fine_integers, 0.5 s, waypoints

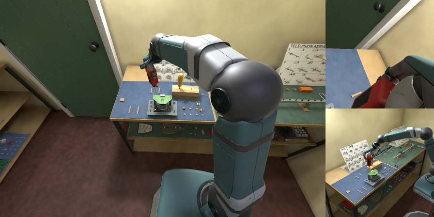R 563 349 286, 5 -5 -100, 78 63 1, 36, tips 10 18 124, 22 67 125, 4 71 126. Base. Head 10 53. Camera 14 187 729, 59 11 -80, 18 -98 0
56271,34888,28592,13191,27730,-325,3645,1048,1778,12406,2164,6741,12494,449,7107,12573,0,0,0,1770,9230

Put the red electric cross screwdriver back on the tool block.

56247,34744,28762,13179,27679,-389,2120,949,4628,11666,2003,5052,11979,402,6060,12284,-1,0,3,1740,9226
